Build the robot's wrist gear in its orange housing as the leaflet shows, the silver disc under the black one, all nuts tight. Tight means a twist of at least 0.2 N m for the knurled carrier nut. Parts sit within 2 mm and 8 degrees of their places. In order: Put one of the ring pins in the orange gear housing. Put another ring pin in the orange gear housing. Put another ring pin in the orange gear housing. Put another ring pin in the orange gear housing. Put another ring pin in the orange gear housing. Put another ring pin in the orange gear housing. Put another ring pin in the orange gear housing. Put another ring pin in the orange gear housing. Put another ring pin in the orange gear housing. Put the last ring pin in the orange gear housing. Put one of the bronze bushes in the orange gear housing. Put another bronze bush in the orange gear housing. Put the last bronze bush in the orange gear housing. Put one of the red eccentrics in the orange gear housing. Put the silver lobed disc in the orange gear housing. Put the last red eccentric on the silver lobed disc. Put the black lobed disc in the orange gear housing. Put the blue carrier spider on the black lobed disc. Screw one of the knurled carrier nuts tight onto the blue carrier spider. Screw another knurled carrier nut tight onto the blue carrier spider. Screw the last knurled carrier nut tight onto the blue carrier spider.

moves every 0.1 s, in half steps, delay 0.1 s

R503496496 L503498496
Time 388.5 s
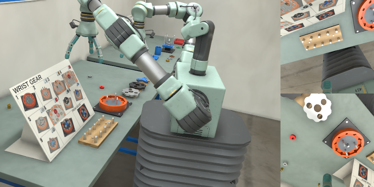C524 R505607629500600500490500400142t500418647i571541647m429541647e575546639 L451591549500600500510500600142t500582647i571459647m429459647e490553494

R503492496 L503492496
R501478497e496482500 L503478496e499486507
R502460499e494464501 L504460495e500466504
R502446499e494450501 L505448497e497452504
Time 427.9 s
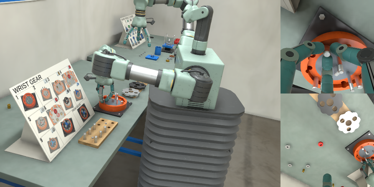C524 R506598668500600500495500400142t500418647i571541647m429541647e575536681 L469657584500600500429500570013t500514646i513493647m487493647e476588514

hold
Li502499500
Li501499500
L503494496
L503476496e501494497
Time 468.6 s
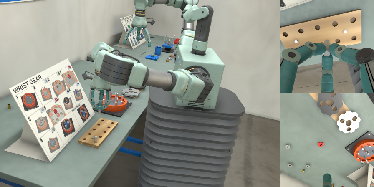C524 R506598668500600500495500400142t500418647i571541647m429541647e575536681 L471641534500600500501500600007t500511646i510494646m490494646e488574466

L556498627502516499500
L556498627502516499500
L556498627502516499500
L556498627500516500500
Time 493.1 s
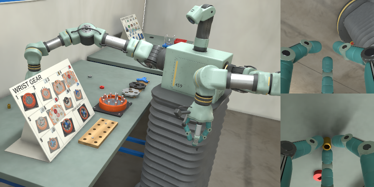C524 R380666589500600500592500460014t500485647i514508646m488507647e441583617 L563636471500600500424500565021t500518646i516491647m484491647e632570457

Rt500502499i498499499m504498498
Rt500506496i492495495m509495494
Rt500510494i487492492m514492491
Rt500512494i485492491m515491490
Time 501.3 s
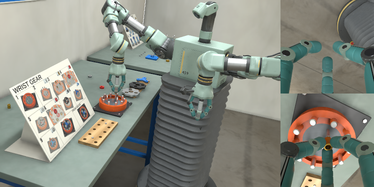C524 R483649600500600499591500459008t500489646i511507646m490506646e466554658 L575636521500600500426500567021t500518646i516491647m484491647e644570504

R501510502
R503512501
R504512503
R504512503
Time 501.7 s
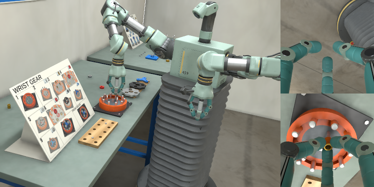C524 R483651600500600499591500459008t500489646i511507646m490506646e466555657 L575636521500600500426500567021t500518646i516491647m484491647e644570504

R503510501
R501510502
R501510502
R501510502
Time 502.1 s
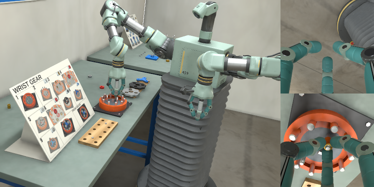C524 R483654600500600499591500459008t500489646i511507646m490506646e465556656 L575636521500600500426500567021t500518646i516491647m484491647e644570504

R503510501
R503510501
R503510501501500502500
R503510501
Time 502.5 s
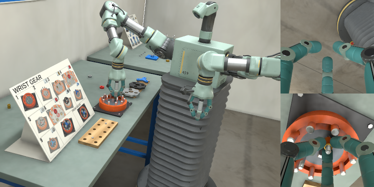C524 R483656600500600499591500459008t500489646i511507646m490506646e464557655 L575636521500600500426500567021t500518646i516491647m484491647e644570504

R503508501
hold
R501500502
hold
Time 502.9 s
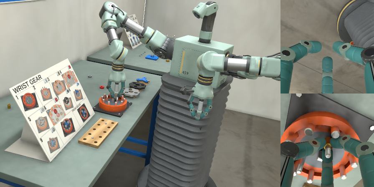C524 R483658600499600500591501459008t500489646i511507646m490506646e464558654 L575636521500600500426500567021t500518646i516491647m484491647e644570504

hold
Rt500505498i492496496m508497496
Rt500499500i499500500m501500500
Rt500498500i501501500m499501500
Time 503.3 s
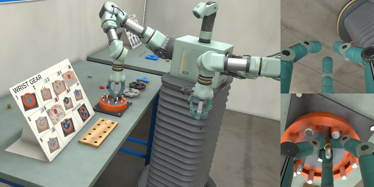C524 R483658600499600500591500459009t500489646i511507646m490506647e464558654 L575636521500600500426500567021t500518646i516491647m484491647e644570504

Rt500497500i502501500m498501500
Rt500497499i503502499m497502499
Rt500494500i506503500m493504500
Rt500494500i505502500m494503500
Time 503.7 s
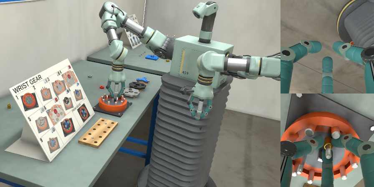C524 R483658600499600500591501459014t500485646i514509646m487507647e464558654 L575636521500600500426500567021t500518646i516491647m484491647e644570504

Rt500496501i503501501
Rt500498501m496502501
Rm496501501
R503486501m496501501
R501462502m495501501
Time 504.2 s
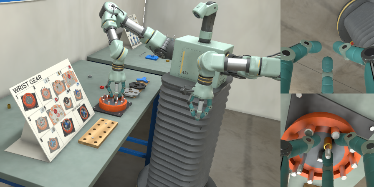C524 R483658600499600500591500459025t500479647i519511647m484510646e464558654 L576636521500600500426500567021t500518646i516491647m484491647e644570504

R494440506500498500500e514480533
R483428514499494498500m499500500
R464438527501490497500m501500500
R443456541502484499500
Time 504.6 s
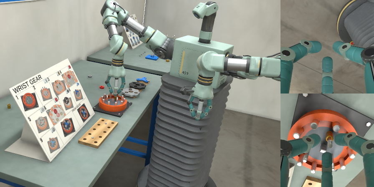C524 R482650600500600500592500460028t500479647i518511647m480511647e466555659 L575636521500600500426500567021t500518646i516491647m484491647e644570504

R420478553501478502500m502500500
R405492564501472502500
R396498571500470500500
R390502574501470502500
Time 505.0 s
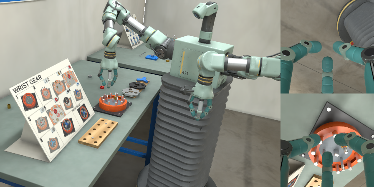C524 R469645608500600500596500471027t500479647i519511647m481511647e468557673 L576636521500600500426500567021t500518646i516491647m484491647e644570504

R389502575501470502500
R389502575501468502500
R389500575501468502500
R390500574502468504500
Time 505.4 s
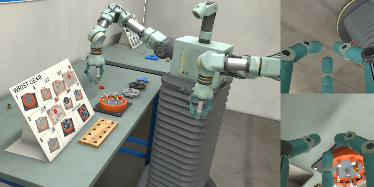C524 R450646621501600499599499489026t500479647i519511647m482511647e469562685 L575636521500600500426500567021t500518646i516491647m484491647e644570504

R390500574502470504500
R390500574502470504500
R389500575501468502500
R391502576501468502500
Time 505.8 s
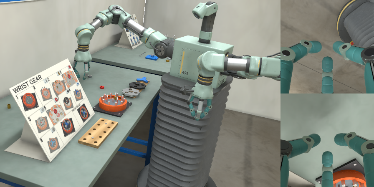C524 R430646633501600499600500508026t500479647i519511647m482511647e470565688 L575636521500600500426500567021t500518646i516491647m484491647e644570504

R391502576501468502500
R392500573501468502500
R397504570501470502500
R405510564501472502500
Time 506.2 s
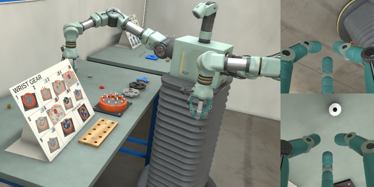C524 R411647646501600499596499526026t500479647i519511647m482511647e467569686 L575636521500600500426500567021t500518646i516491647m484491647e644570504

R425522551501478502500
R449536535501486502500
R473536522
R491524512
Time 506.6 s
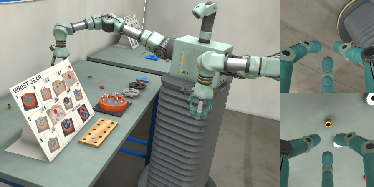C524 R396651656501600500592499539026t500479647i519511647m482511647e461576678 L575636521500600500426500567021t500518646i516491647m484491647e644570504

hold
hold
hold
hold
